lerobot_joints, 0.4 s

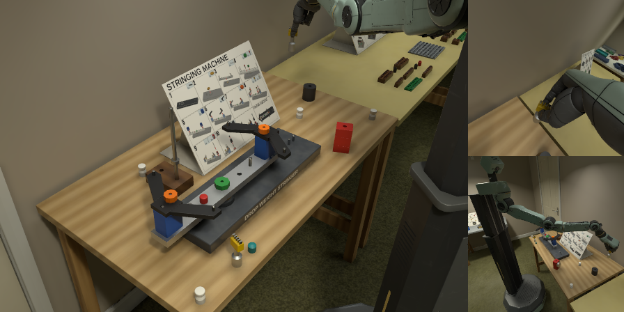R joints -1 60 34 -5 -56 32, 939 35 240, 11 24 -97, 91 -42 0, 3, tips 19 41 148, 21 71 150, 8 54 76, -14 52 67. Torso joints 678. Base. Camera -672 580 895, 79 -16 -59, -19 -98 1
{"j1.pos": -1.2, "j2.pos": 60.4, "j3.pos": 34.4, "j4.pos": -5.2, "j5.pos": -55.7, "j6.pos": 32.3, "grip.pos": 2, "thumb_x.pos": 19.4, "thumb_y.pos": 40.8, "thumb_z.pos": 148.3, "index_x.pos": 21.2, "index_y.pos": 71.4, "index_z.pos": 150.2, "middle_x.pos": 8.3, "middle_y.pos": 53.6, "middle_z.pos": 75.9, "ring_x.pos": -13.8, "ring_y.pos": 51.6, "ring_z.pos": 67.5, "t1.pos": 678.5, "forward.pos": 0.0, "left.pos": 0.0, "turn_left.pos": 0.0}

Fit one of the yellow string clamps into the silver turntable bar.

{"j1.pos": -1.2, "j2.pos": 60.6, "j3.pos": 33.1, "j4.pos": -5.3, "j5.pos": -54.6, "j6.pos": 32.4, "grip.pos": 0, "thumb_x.pos": 23.5, "thumb_y.pos": 65.9, "thumb_z.pos": 139.2, "index_x.pos": 25.5, "index_y.pos": 47.1, "index_z.pos": 140.2, "middle_x.pos": 8.3, "middle_y.pos": 53.1, "middle_z.pos": 76.6, "ring_x.pos": -13.8, "ring_y.pos": 51.7, "ring_z.pos": 67.5, "t1.pos": 722.6, "forward.pos": 0.0, "left.pos": 0.0, "turn_left.pos": 0.0}
